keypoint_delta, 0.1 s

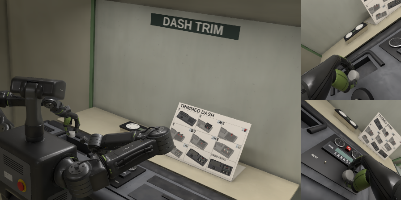R -114 847 1386, 2 100 2, 61 -3 79, 27, tips 15 25 124, 24 68 125, 7 67 125, -10 42 56, -22 42 51. L -347 776 1641, 5 100 -1, -60 2 -80, 26, tips 15 -25 124, 24 -67 125, 6 -67 125, -10 -43 56, -22 -42 51. Base. Camera 887, 3 33 94, 100 -8 0

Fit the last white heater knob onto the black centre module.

R499504500510499513492500489t502529490i498484495m499486495r500500500l500500500 L500500500509500512491500488t503472490i497515495m500512495r500500500l500500500 B500500500
